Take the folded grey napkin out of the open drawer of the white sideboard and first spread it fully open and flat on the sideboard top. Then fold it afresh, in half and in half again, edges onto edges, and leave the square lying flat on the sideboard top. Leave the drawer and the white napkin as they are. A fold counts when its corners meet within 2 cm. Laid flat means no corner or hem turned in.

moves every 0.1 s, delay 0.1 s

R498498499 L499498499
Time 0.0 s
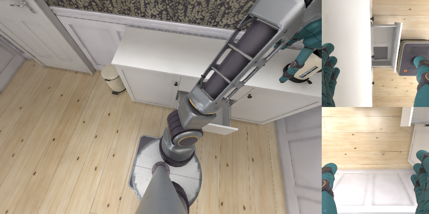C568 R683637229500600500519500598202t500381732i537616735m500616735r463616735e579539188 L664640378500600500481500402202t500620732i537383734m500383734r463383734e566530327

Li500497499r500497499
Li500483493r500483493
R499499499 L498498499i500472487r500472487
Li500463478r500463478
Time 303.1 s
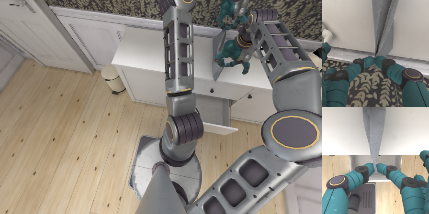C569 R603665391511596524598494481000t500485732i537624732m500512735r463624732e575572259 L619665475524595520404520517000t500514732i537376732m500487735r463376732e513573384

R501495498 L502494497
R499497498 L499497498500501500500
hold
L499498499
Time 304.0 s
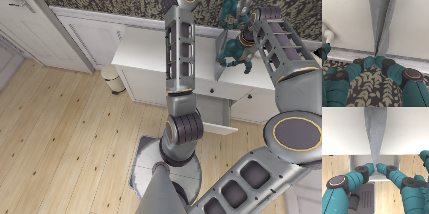C569 R604663390512596524598493481000t500485732i537624732m500512735r463624732e575572258 L620664474523595520404520518000t500514732i537376732m500487735r463376732e515572383

hold
hold
R499498499
hold
hold
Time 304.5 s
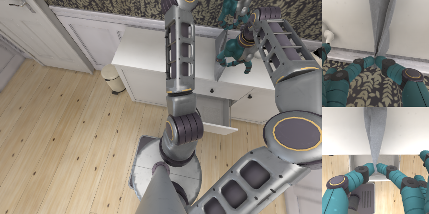C569 R604663390511596524598493481000t500485732i537624732m500512735r463624732e575572258 L620664474523595520404520518000t500514732i537376732m500487735r463376732e515572383

R498498499
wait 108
R497502499 L497502499
R496507500500500499500 L495508500500500499500
R494513500499500499500 L493515500500500498500
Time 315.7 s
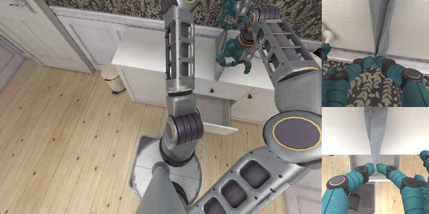C569 R603664390512596524598493481000t500485732i537624732m500512735r463624732e575572259 L620665474523595520404520518000t500514733i537376732m500487735r463376732e515572384

R491516501499500499500 L491519501500500497500
R488516501499500498500e493506511 L488519501
R486514501e491504511 L485517501499500497500
R481511502500500498500 L481513502
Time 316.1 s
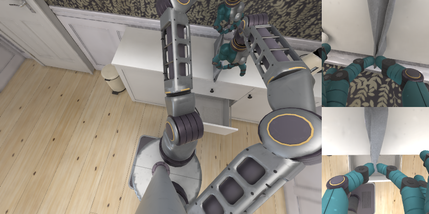C569 R600672391513597522598491482000t500485732i537624732m500512735r463624732e574573260 L616674474526595519404522518000t500514733i537376732m500487735r463376732e510575384

R478509503500500498500 L478511503499500497500
R477508503499500497500 L477508503
R477507503500500497500 L475507503500500498500
R475507503500500497500 L476506503500500498500
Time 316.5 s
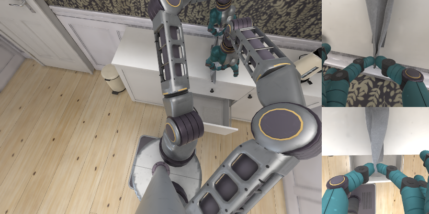C569 R592676393517596521597487482000t500485732i537624732m500512735r463624732e570572263 L608679476529594519405526518000t500514733i537376732m500487735r463376732e502577384

R476506502500500497500 L476506504499500497500
R475506503499499497500 L476506504
R477506504 L475505504499499498500
R479505503500500498500 L480503503
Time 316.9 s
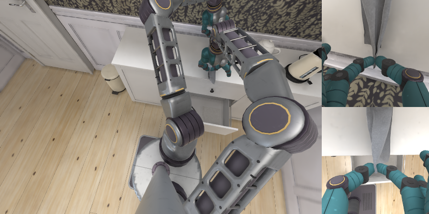C569 R582680394521596521597483482000t500485732i537624732m500512735r463624732e565570266 L598682478532593518406529518000t500514733i537376732m500487735r463376732e493579383

R484504501500500498500 L484503502499500499500
R488502500 L489501500
R493501500500500499500e492503508 L493500500500500499500
L497499500
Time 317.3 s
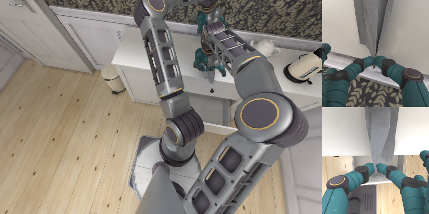C569 R576682395523595520596481482000t500485732i537624732m500512735r463624732e561570269 L592684479534592517407531517000t500514733i537376732m500487735r463376732e488581383

hold
L499498499
hold
hold
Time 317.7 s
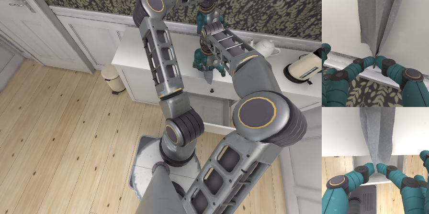C569 R576682396523595520596480482000t500485732i537624732m500512735r463624732e559569269 L591685479534592517407532517000t500514733i537376732m500487735r463376732e487582383

R499498499 L499498499
hold
R500498499 L500498498
L500498498
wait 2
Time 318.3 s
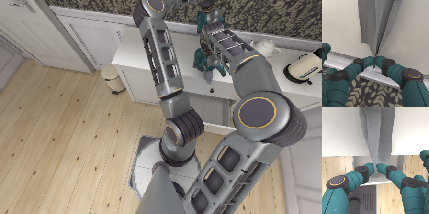C569 R576682396523595520596480482000t500485732i537624732m500512735r463624732e559569269 L592685479534592517407532517000t500514733i537376732m500487735r463376732e487582383

L499498499
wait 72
R495502499 L495501500
R490506500500500499500 L490505501500500499500
R484511502499500498500 L484509502
R480513504499500497500 L480511503500500498500
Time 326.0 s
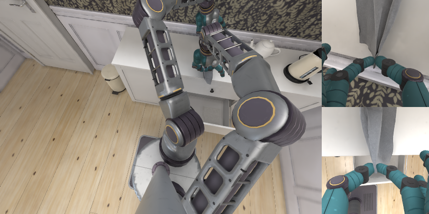C569 R574684396523595520596480482000t500485732i537624732m500512735r463624732e558570270 L590686479534592517407532517000t500514733i537376732m500487735r463376732e485583383

R479515504500500496500 L479512504500500498500
R478515503500500496500 L478513504500500498500
R478515503500500497500 L478513503500500498500
R479514503500500497500 L479513503499500498500
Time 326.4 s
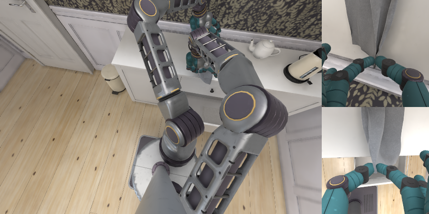C569 R566691398528594519595475482000t500485732i537624732m500512735r463624732e552572275 L581692481537591517408534517000t500514733i537376732m500487735r463376732e479587382

R480514503500500497500 L479513503499500498500
R479515503500500497500e479510515 L479513503500500498500
R478516503500499497500e479511515 L478513503500499498500
R479514503500499497500e480513515 L478513503
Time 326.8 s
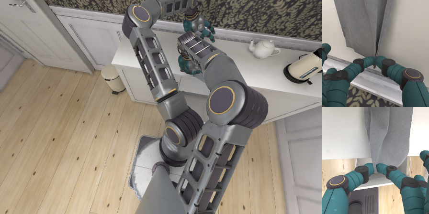C569 R557698400532593518594471482000t500486732i537624732m500512735r463624732e544574280 L573699483540590516409537517000t500514733i537376732m500487735r463376732e472593381

R480514502500500497500e481514514 L479513503500500499500
R480514503500500498500 L481513503500500498500
R482512502500500498500e490517512 L482510503
R486509501e497517510 L486508502
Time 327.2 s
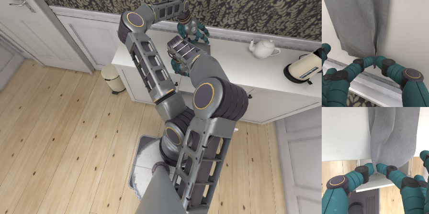C569 R548705401536592518593467482000t500486732i537624732m500512735r463624732e537578285 L564705484542589516410540517000t500514732i537376732m500487735r463376732e466599380

R491506500500499499500e501515507 L492504500500500499500
R495504500e503514506 L495502499
Re502510504 L497500499
R500499499
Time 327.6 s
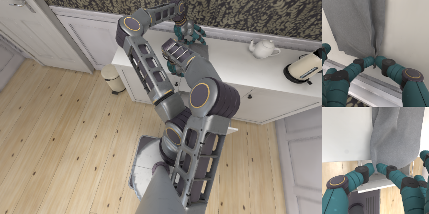C569 R544708402537591517592465483000t500486732i537624732m500512735r463624732e536582288 L559708485544588516411542516000t500514732i537376732m500487735r463376732e463603379

hold
R500498498
hold
hold
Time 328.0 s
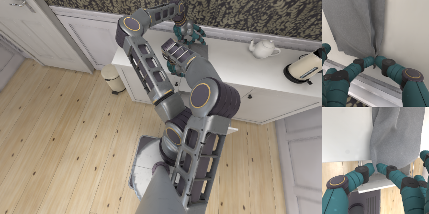C569 R544708402537591518592466483000t500486732i537624732m500512735r463624732e537582288 L559708485544589516410541516000t500514732i537376732m500487735r463376732e463603379

L501498499
R501498499 L502498499
hold
R501499498
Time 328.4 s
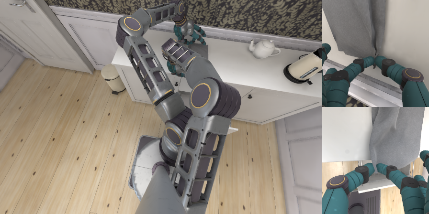C569 R544708402537591518592466483000t500486732i537624732m500512735r463624732e537582287 L560708485544589516410541516000t500514732i537376732m500487735r463376732e463603379

hold
hold
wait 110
R499499500 L498499499
R496500500 L496500500
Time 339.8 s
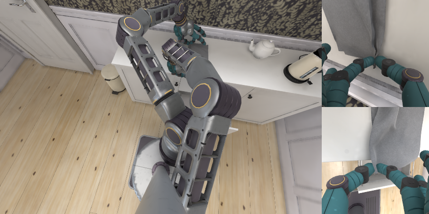C569 R544709402537591518592466483000t500486732i537624732m500512735r463624732e537582287 L560708485544589516410541516000t500514733i537376732m500487735r463376732e463603379

R493501500e498511506 L493501501
R492502501e499513506 L492501501
R492502501e500514507 L491500501
R491501501e499513506 L491500501
